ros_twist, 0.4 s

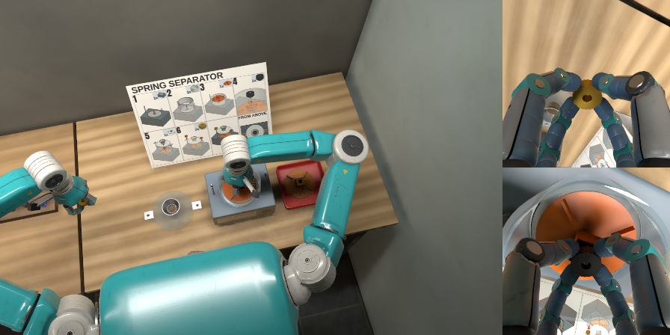R 361 -159 129, 0 0 -100, 39 92 0, 22, tips 0 -18 123, 18 0 123, 0 17 122, -17 0 123. L 374 273 200, 0 0 -100, 37 93 0, 20, tips 0 16 122, 15 0 122, 0 -17 122, -18 0 122. Base. Camera -77 -110 1246, 39 -8 -92, -21 -98 -1

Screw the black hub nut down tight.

right_twist: {linear: {x: 0.000, y: 0.000, z: 0.000}, angular: {x: 0.00, y: -0.01, z: -0.06}}
right_gripper: {position: 0.006}
right_thumb: {thumb_x: 0.000, thumb_y: -0.005, thumb_z: 0.003}
right_index: {index_x: 0.004, index_y: 0.000, index_z: 0.003}
right_middle: {middle_x: 0.000, middle_y: 0.006, middle_z: 0.004}
right_ring: {ring_x: -0.005, ring_y: 0.000, ring_z: 0.005}
left_twist: {linear: {x: 0.000, y: 0.000, z: 0.000}, angular: {x: 0.00, y: 0.00, z: 0.00}}
left_gripper: {position: 0.005}
left_thumb: {thumb_x: 0.000, thumb_y: 0.000, thumb_z: 0.000}
left_index: {index_x: 0.000, index_y: 0.000, index_z: 0.000}
left_middle: {middle_x: 0.000, middle_y: 0.000, middle_z: 0.000}
left_ring: {ring_x: 0.000, ring_y: 0.000, ring_z: 0.000}
cmd_vel: {linear: {x: 0.000, y: 0.000}, angular: {z: 0.000}}
